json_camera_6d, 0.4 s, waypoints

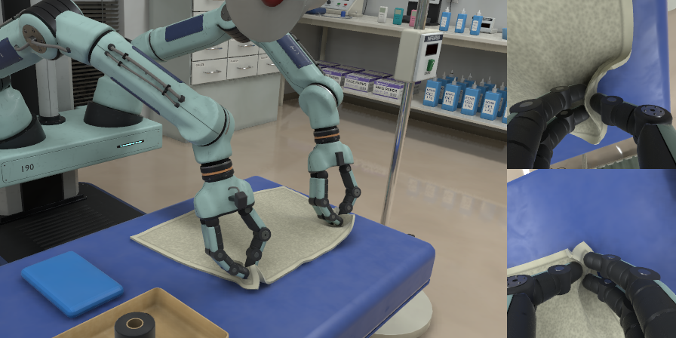R -26 187 989, 21 96 16, -88 26 -39, 0, tips 0 -22 174, 15 -1 176, -15 -1 176. L 202 110 1232, 17 98 11, 89 -20 41, 0, tips 0 9 175, 15 -13 178, -15 -12 178. Camera 569, 7 -93 -36
{"right": {"position": [-0.026, 0.187, 0.989], "rotation": [0.415, 0.055, -0.908, -0.885, 0.257, -0.389], "gripper": 0.000, "thumb": [0.000, -0.022, 0.174], "index": [0.015, -0.001, 0.176], "middle": [-0.015, -0.001, 0.176]}, "left": {"position": [0.202, 0.110, 1.232], "rotation": [-0.425, -0.030, 0.905, 0.890, -0.198, 0.412], "gripper": 0.000, "thumb": [0.000, 0.009, 0.175], "index": [0.015, -0.013, 0.178], "middle": [-0.015, -0.012, 0.178]}}

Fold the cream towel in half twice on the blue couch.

{"right": {"position": [-0.026, 0.185, 0.988], "rotation": [0.414, 0.053, -0.909, -0.885, 0.258, -0.388], "gripper": 0.000, "thumb": [0.000, -0.008, 0.169], "index": [0.015, -0.006, 0.172], "middle": [-0.015, -0.006, 0.172]}, "left": {"position": [0.202, 0.107, 1.231], "rotation": [-0.424, -0.027, 0.905, 0.889, -0.201, 0.411], "gripper": 0.000, "thumb": [0.000, -0.004, 0.167], "index": [0.015, -0.001, 0.171], "middle": [-0.015, -0.002, 0.172]}}
